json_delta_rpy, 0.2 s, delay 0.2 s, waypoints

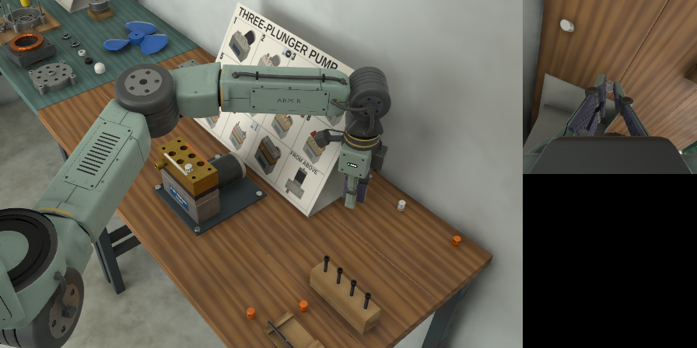R 820 19 61, 1 0 -100, -86 -51 -1, 11. Base. Camera 258 -492 826, 41 60 -69, 82 -57 -1

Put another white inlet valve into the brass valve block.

{"arm": {"position": {"x": -112.8, "y": 65.5, "z": 60.0}, "rotation": {"roll": -0.3, "pitch": 0.4, "yaw": 0.4}, "grip": 0.06}, "base": {"forward": 0.1, "left": -0.3, "turn_left": 0.0}}
